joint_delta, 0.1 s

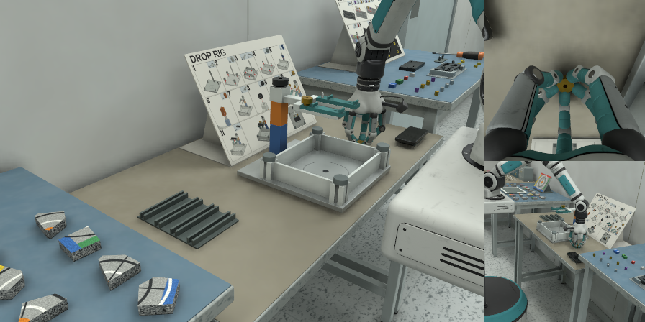R joints 48 47 91 0 42 -82, 456 -432 19, 0 0 -100, 83 56 0, 20, tips 0 -17 147, 18 -6 146, 11 16 146, -10 15 146, -16 -5 146. Torso joints 625. Base. Camera 36 642 471, 56 -71 -42, -79 -62 0

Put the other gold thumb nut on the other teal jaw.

R500487503500510498485t500509495i488503494m493489494r506491494l511504494 B500500500
